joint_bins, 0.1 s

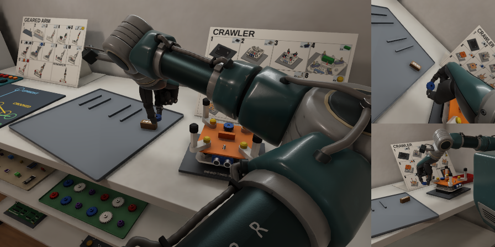R joints 96 13 -80 107 65 -84 67, 472 157 103, 0 1 -100, 89 46 1, 10, tips 15 29 124, 16 64 125, 7 44 65, -10 41 58, -21 40 52. Torso joints 555. Camera 171 -230 377, 62 59 -53, 68 -73 -1

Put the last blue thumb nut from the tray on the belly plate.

131 139 132 131 135 128 120 0 128 128 128 128 128 128 128 128 128 128 128 128 128 128 128 128
